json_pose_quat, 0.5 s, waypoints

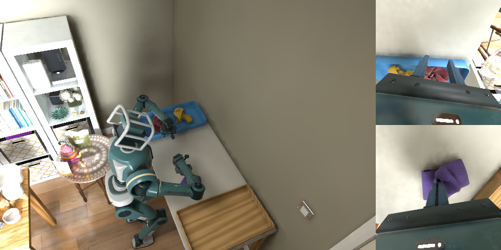R 390 -80 813, 29 -19 -94, 78 -51 35, 4. L 353 258 912, 4 25 -97, -99 17 0, 46. Base. Camera -39 -993 2451, 28 62 -73, 93 -36 4
{"right": {"position": [0.390, -0.080, 0.813], "rotation": [0.158, 0.865, 0.468, 0.085], "gripper": 0.004}, "left": {"position": [0.353, 0.258, 0.912], "rotation": [0.100, -0.639, 0.758, 0.083], "gripper": 0.046}, "base": [0.000, 0.000, 0.000]}

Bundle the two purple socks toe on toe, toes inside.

{"right": {"position": [0.386, -0.077, 0.804], "rotation": [0.167, 0.869, 0.457, 0.088], "gripper": 0.000}}
